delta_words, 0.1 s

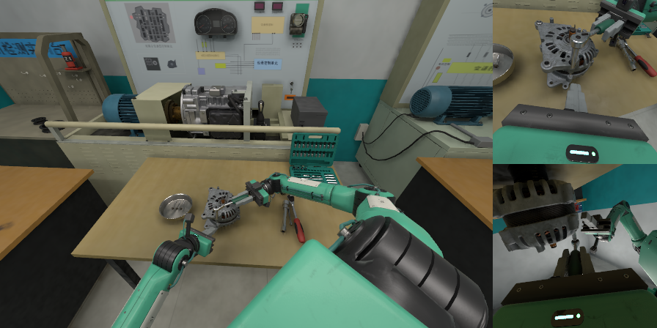R -39 588 507, -86 0 -51, 51 -1 -86, 21. L -131 636 403, 35 57 74, 90 0 -43, 0. Camera 735, 0 62 79, 100 0 0

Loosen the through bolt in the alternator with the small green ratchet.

R right 6 near 12 cw 9 close 21 L left 1 down 1 away 1
